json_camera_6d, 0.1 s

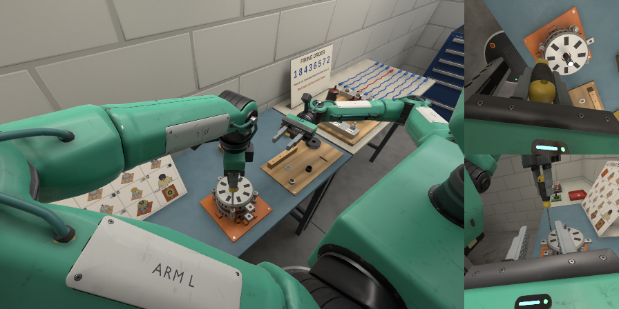R 162 -38 691, -67 56 -48, -74 -48 47, 42. L 3 63 576, -1 71 71, -1 -71 71, 31. Base. Camera 700, 1 -70 -71
{"right": {"position": [0.162, -0.038, 0.691], "rotation": [-0.031, -0.676, -0.736, -0.738, -0.481, 0.473], "gripper": 0.042}, "left": {"position": [0.003, 0.063, 0.576], "rotation": [-1.000, -0.002, -0.011, -0.006, -0.707, 0.707], "gripper": 0.031}, "base": [0.000, 0.000, 0.000]}

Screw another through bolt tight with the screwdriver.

{"right": {"position": [0.162, -0.038, 0.691], "rotation": [-0.030, -0.676, -0.736, -0.738, -0.482, 0.473], "gripper": 0.042}, "left": {"position": [0.005, 0.068, 0.582], "rotation": [-0.999, -0.033, 0.020, 0.038, -0.706, 0.707], "gripper": 0.000}, "base": [0.000, 0.000, 0.000]}
